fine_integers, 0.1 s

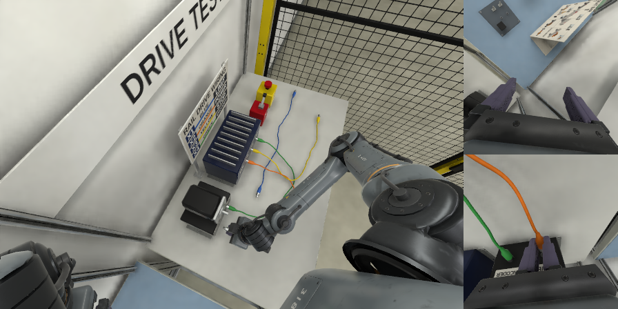R 261 -102 67, 39 17 -91, -39 92 0, 14. L 309 217 476, -10 46 -88, 53 77 34, 94. Base. Head -46 63. Camera 204 -45 877, 32 -32 -89, -72 -70 0
26148,-10155,6698,-5418,26548,1275,1381,30931,21673,47627,-7630,-27479,-6255,9400,0,0,0,-7989,10995

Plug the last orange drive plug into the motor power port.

26939,-9923,6502,-5035,26618,1185,0,30941,21626,47640,-7633,-27482,-6241,9400,-8,3,-1,-7974,10999
